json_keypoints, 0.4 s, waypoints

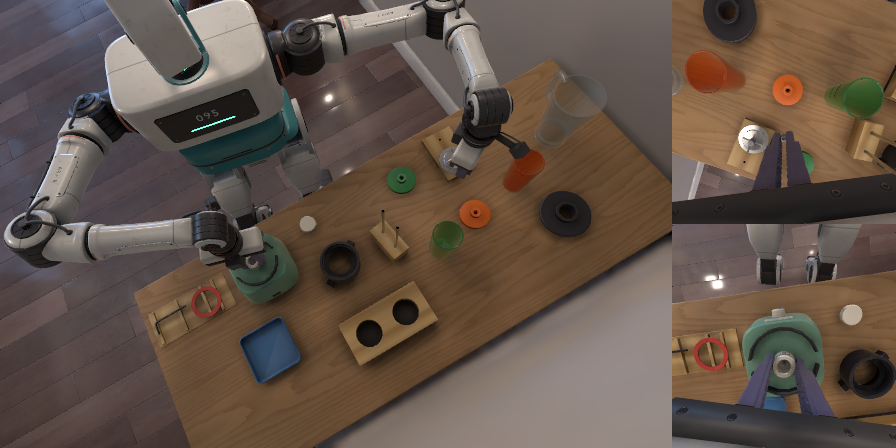R 410 -40 127, 0 0 -100, 9 100 0, 35. L 377 507 165, 0 0 -100, 65 -76 0, 8. Base. Camera 712 188 1067, -33 -1 -95, 30 95 -11
{"right": {"points": [409.8, -40.1, 246.7, 407.6, -67.7, 126.7, 412.4, -13.0, 126.6]}, "left": {"points": [377.6, 506.4, 285.1, 386.2, 496.2, 165.0, 368.2, 517.4, 165.1]}, "base": [0.0, 0.0, 0.000]}

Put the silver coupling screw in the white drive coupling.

{"right": {"points": [409.9, -40.1, 243.4, 409.3, -62.9, 123.4, 410.7, -17.7, 123.3]}, "left": {"points": [377.7, 506.3, 285.1, 385.4, 497.2, 165.0, 369.1, 516.4, 165.2]}, "base": [-0.2, 0.0, 0.000]}
